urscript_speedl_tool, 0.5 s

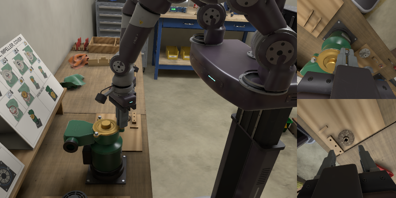R -79 619 1043, 0 100 0, -94 0 35, 60. L -60 513 707, 0 100 0, 61 0 -80, 9. Base. Camera 732, 3 50 86, 100 -6 0

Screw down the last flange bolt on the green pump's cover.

speedl(in_tool([0.000, 0.000, 0.000, 0.00, 0.00, 0.00]), a=5) # right
rq_move(92) # right
speedl(in_tool([0.000, 0.000, 0.000, 0.00, 0.00, 0.90]), a=5) # left
rq_move(255) # left
set_base([0.000, 0.000, 0.000])
